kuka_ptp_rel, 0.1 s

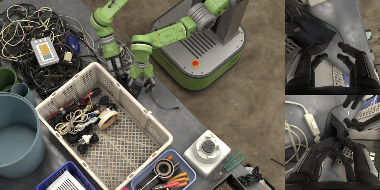R joints -13 12 43 39 66 -83 -26, 631 88 37, 24 71 -66, 45 52 72, 0, tips 18 1 145, 18 17 146, -18 4 148, -18 -7 148. L joints -5 8 48 56 34 -128 12, 603 202 56, 17 19 -97, -81 59 -3, 26, tips 18 21 147, 18 -21 146, -18 -21 146, -18 21 146. Torso joints 517. Camera 1145 805 1795, -28 -30 -91, -75 66 1

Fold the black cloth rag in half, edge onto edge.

R: GRIP(0.0)
L: PTP_REL {A1 -0.31, A2 0.21, A3 -0.66, A4 -0.30, A5 -0.77, A6 1.01, A7 0.40}
L: GRIP(26.1)
